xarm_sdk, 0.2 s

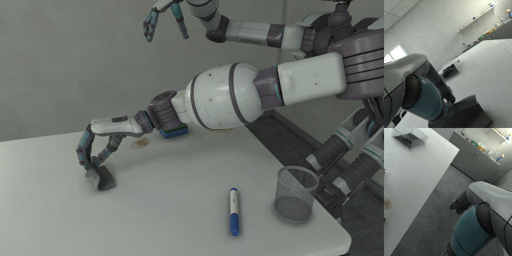R 770 -184 1207, 0 0 -100, 100 0 0, 119, tips 21 -13 152, 30 130 154, 6 130 155. L 1056 231 944, 55 6 -83, -83 -7 -55, 0, tips 21 -48 154, 30 -68 156, 6 -65 156. Camera 903 860 1317, -18 -88 -44, -97 22 -4
right.set_servo_cartesian([770.0, -183.5, 1206.8, 179.7, -0.1, 90.0])
right.set_gripper_position(850)
right.move_thumb(21.3, -13.5, 151.9)
right.move_index(30.0, 129.6, 153.6)
right.move_middle(5.7, 130.2, 154.5)
left.set_servo_cartesian([1056.0, 230.9, 944.2, -146.3, 0.3, -84.7])
left.set_gripper_position(0)
left.move_thumb(21.1, -47.8, 154.3)
left.move_index(29.7, -67.9, 155.7)
left.move_middle(5.9, -65.3, 156.0)

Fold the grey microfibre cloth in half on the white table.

right.set_servo_cartesian([769.9, -182.7, 1207.0, 179.7, 0.0, 90.0])
left.set_servo_cartesian([1040.4, 230.8, 936.6, -139.2, 0.4, -81.6])
left.move_thumb(22.1, -56.1, 152.2)
left.move_index(29.3, -61.8, 153.6)
left.move_middle(6.2, -61.2, 154.0)
